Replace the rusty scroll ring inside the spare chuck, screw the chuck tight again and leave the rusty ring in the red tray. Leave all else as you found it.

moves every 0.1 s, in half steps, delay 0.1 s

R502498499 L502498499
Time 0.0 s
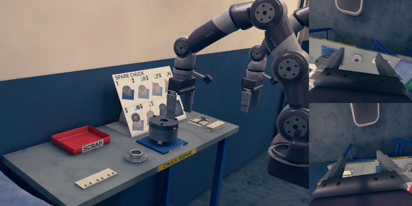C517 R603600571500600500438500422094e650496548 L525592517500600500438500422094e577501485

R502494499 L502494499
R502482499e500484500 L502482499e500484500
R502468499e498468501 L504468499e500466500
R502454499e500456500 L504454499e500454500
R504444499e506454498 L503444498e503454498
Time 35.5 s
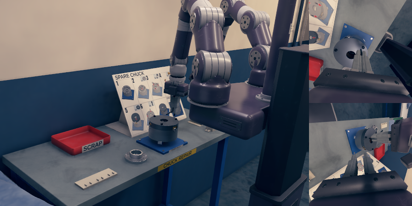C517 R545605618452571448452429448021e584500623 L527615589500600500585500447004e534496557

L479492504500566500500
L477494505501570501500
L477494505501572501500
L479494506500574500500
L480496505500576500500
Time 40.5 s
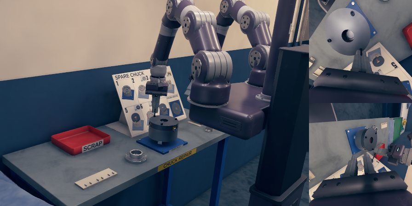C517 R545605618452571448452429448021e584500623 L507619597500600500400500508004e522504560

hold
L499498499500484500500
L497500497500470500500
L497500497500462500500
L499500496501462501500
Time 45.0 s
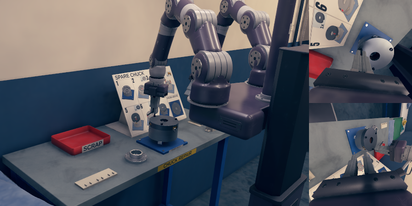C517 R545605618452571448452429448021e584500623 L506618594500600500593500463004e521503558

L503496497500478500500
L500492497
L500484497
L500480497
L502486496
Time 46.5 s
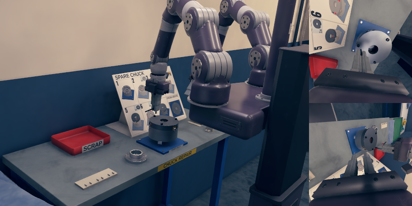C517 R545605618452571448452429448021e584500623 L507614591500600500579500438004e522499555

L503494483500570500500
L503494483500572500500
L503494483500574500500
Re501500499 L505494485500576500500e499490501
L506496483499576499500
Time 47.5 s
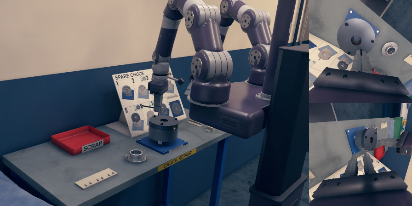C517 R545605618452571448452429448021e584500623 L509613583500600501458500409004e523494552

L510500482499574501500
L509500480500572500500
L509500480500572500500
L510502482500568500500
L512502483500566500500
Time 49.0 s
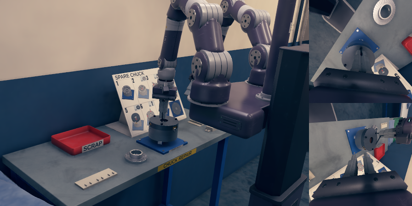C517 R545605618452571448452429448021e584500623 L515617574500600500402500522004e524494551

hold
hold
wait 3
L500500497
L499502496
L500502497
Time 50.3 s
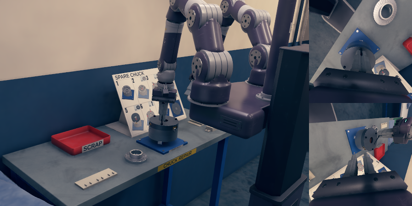C517 R545605618452571448452429448021e584500623 L515619574500600500402500521004e524496552

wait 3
L500500497500484500500
L497500497500470500500
L497500497500464500500
L497500497500462500500
L497500497500462500500
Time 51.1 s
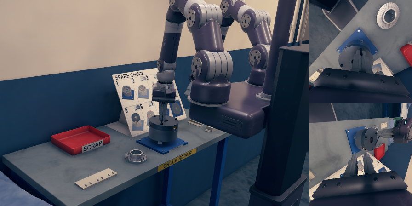C517 R545605618452571448452429448021e584500623 L514619574500600500400500505004e523496552

L497500497500462500500
L497500497501462501500
L497500497501462501500
L497500497500462500500
L497500497500462500500
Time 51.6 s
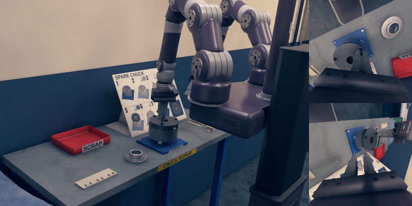C517 R545605618452571448452429448021e584500623 L514619574500600500404500470004e523496552

L497500497500462500500
L497500497501464501500
L497500497501464501500
L497500497501462501500
L497500497500462500500
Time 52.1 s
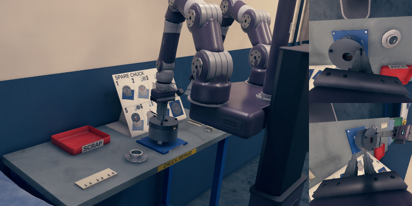C517 R545605618452571448452429448021e584500623 L513619574500600500420500440004e523496552

L499500496500464500500
L499500496500464500500
L499498496501462501500
L499498496501462501500
L499498496500464500500
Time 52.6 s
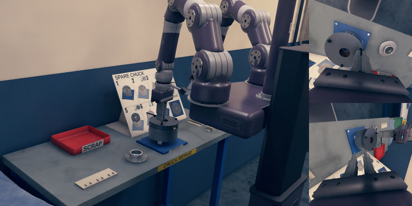C517 R545605618452571448452429448021e584500623 L513619573500600500445500417004e522496551

L499498496500464500500
L499500496500462500500
L499500496500462500500
L499500496500462500500
L500500494501464501500
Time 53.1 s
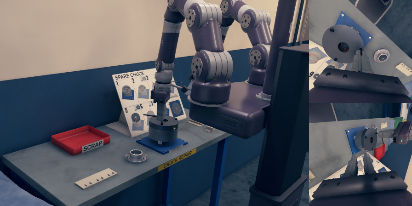C517 R545605618452571448452429448021e584500623 L513619573501600500479500402004e522496551

L500500494501464501500
L500500494500462500500
L502500496500462500500
L502500496500464500500
L502500496500464500500
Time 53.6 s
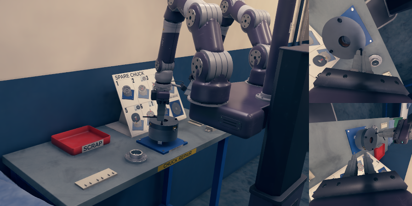C517 R545605618452571448452429448021e584500623 L513619572500600500510500401004e522495551

L502500496500462500500
L502500496500462500500
L502500496500464500500
L502500496500464500500
L502500496500462500500
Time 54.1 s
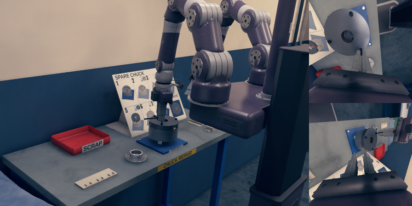C517 R545605618452571448452429448021e584500623 L513618571500600500542500409004e522495551

L502500496500462500500
L502500496500462500500
L503500497501464501500
L503500497501464501500
L501500499501462499500
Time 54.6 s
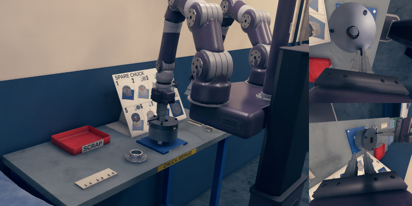C517 R545605618452571448452429448021e584500623 L513618571500600500570500429004e522495550

L503500497501462499500
L503500497500462500500
L503500497500464500500
L501500499500464500500
L503500497500464500500
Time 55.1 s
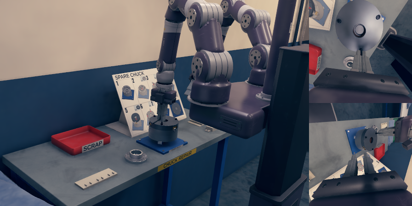C517 R545605618452571448452429448021e584500623 L514618571500600500590500457004e523495550

L503500497500466500500
L503496497500478500500
L501492499
L501484499
L502478496503500500500
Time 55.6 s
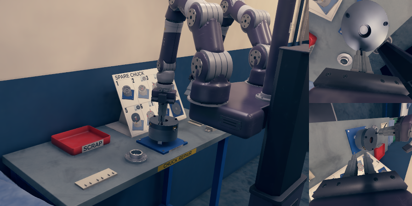C517 R545605618452571448452429448021e584500623 L514618571500600499598500479004e523495550

L502484496
L500494497500500500500
hold
hold
hold
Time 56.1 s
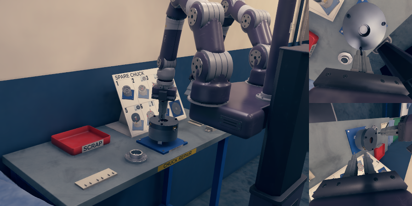C517 R545605618452571448452429448021e584500623 L514615570500600500598500479004e524492548

hold
L499496493500510500500
L495492491500520500500
L489490486500538500500
L484488480500552500500
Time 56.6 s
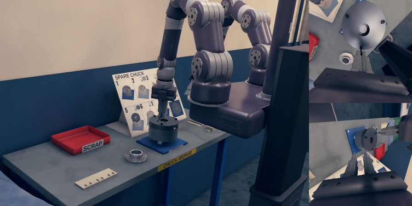C517 R545605618452571448452429448021e584500623 L514615570500600500596500472004e523492548

L481486477500562500500
L481484477500566500500
R499500493503506494500 L479484475500566500500
R496502490506512486500 L477484475501566501500
R492504483512524475500 L474486475506566500500
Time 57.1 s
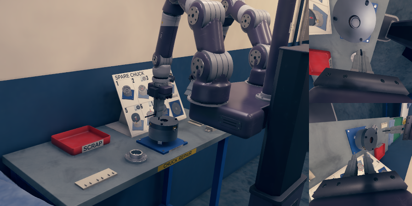C517 R545605617453572449451430448021e584500623 L509611565500600500568500427004e521489543

R489506477518532467500 L472488477511562500500
R491506476519534465500 L474490478518554499500
R492504477519532465500 L475492482524548496500
R492504477518534464500 L474494484528546495500
R492506474520536460500 L472494485534550495500
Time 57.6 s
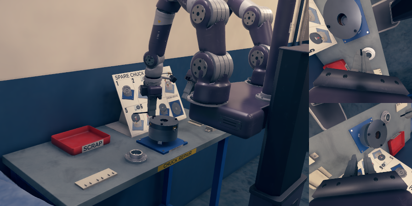C517 R542607613464589471422455457021e578491610 L502609560504599512523511403004e517488532

R495504474519536462500 L473492487538550497500
R494502479518534469500 L476492487534542495500
R493502481512530475500 L481494488527536496500
R492504483509530478500 L482496487524536496500
R492504483509540480500 L478494485531542495500
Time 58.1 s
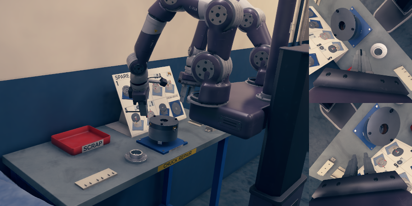C517 R540608607488599493403487479021e567486598 L495607556518591537487539409004e515495517

R492504480509548483500 L475492482536546494500
R494506479506546489500 L478494482533540494500
R496506482503542494500e489506488 L483496485526534495500e447526490
R498506486500540497500e496504493 L486496488521530496500e428508499
R495508486500546500500e497504494 L488494490520526498500e415492506
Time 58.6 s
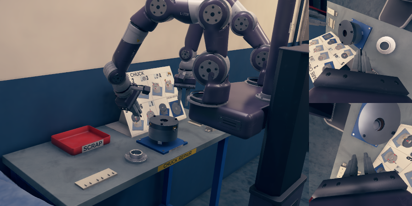C517 R538610602500600500401500515021e560487591 L489606553538577550461563433004e503503512

R491512481500554500500e493506496 L490496493517520498500e413488508
R488512478500560500500e490508495 L495498494510512499500e440492507
R488512476500564500500
R491512476501564501500
R492512477500564503503
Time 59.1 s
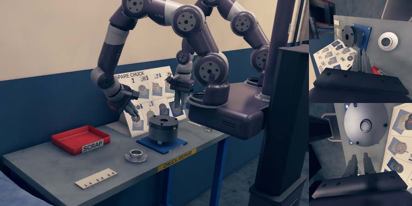C517 R534613597501600500420500560021e557490588 L486606551548571552453571448004e487502513

R491512479499564501500
R488512478499562501496
R489514480500560500500
R492514483500558500500
R496516487500550500500
